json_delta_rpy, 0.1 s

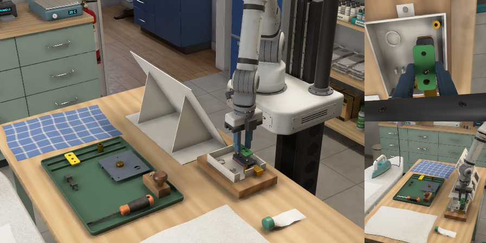R 356 244 99, 1 0 -100, -100 4 -1, 29. Base. Camera 1240 1313 933, -46 -75 -47, -84 54 -2

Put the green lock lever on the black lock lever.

{"arm": {"position": {"x": -0.1, "y": -0.4, "z": -1.6}, "grip": 0.19}}
